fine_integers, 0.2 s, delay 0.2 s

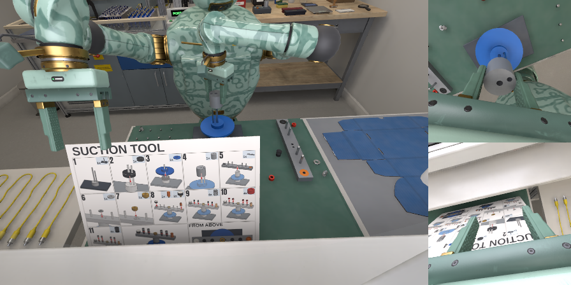R 723 -246 335, 50 -2 -87, -1 -100 2, 75. L 376 -6 198, -1 0 -100, -61 -79 1, 45. Base. Camera 986 -5 577, -72 -2 -70, 2 100 -5
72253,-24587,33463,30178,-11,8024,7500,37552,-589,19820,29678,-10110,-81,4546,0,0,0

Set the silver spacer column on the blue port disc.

72244,-24571,33465,30178,-12,8024,7500,37553,-557,17818,29677,-10119,-87,3546,0,-4,0
